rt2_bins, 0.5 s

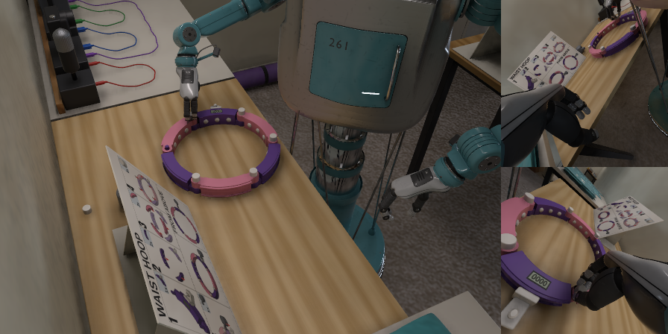R 110 -440 56, 0 -3 -100, 94 33 -1, 12, tips 15 32 124, 21 58 125, 3 61 125. L 350 174 118, 0 0 -100, -37 93 0, 32, tips 15 -23 124, 22 -70 126, 4 -71 126. Base. Camera 1073 71 897, -67 -23 -70, -33 94 0

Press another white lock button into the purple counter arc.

0 128 127 130 128 128 128 255 127 121 131 128 133 129 128 131 129 128 128 128 128 128 128 169 128 128 128 128 128 128 128 128 128 128 128 128
